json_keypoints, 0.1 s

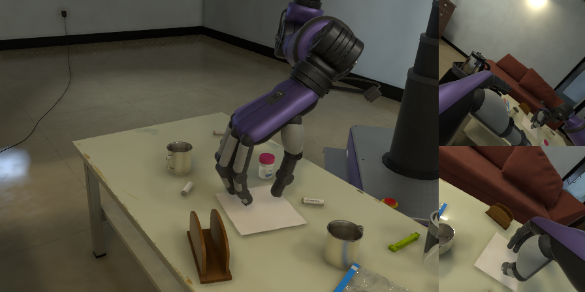R 612 -473 48, -1 0 -100, 52 -86 0, 49, tips 26 44 218, 37 120 220, 7 120 219, -22 121 213, -48 125 191. L 575 57 277, -14 -96 -25, -98 17 -9, 168, tips 26 18 216, 37 -182 218, 7 -183 219, -22 -184 213, -49 -181 180. Camera 1414 -423 525, -89 -16 -43, -20 98 4
{"right": {"points": [612.9, -472.4, 168.2, 594.2, -443.2, 48.2, 630.0, -502.5, 48.3], "thumb": [25.9, 44.4, 217.6], "index": [36.6, 119.7, 219.6], "middle": [7.1, 120.0, 219.0], "ring": [-21.7, 120.8, 212.7], "little": [-48.2, 124.8, 191.1]}, "left": {"points": [591.8, 172.2, 307.2, 482.7, 72.9, 268.6, 667.4, 41.7, 284.9], "thumb": [26.3, 18.5, 216.2], "index": [36.9, -182.3, 218.3], "middle": [7.0, -182.9, 219.3], "ring": [-21.9, -184.0, 212.8], "little": [-49.1, -180.7, 180.0]}}

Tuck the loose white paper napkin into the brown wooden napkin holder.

{"right": {"points": [613.1, -472.5, 165.6, 595.8, -442.9, 45.5, 631.5, -502.4, 45.7], "thumb": [26.0, 44.1, 217.6], "index": [36.6, 119.9, 219.8], "middle": [7.1, 120.2, 219.1], "ring": [-21.8, 121.4, 212.8], "little": [-48.1, 124.6, 191.1]}, "left": {"points": [591.9, 172.1, 307.0, 482.6, 73.0, 268.6, 667.2, 41.4, 285.0]}}
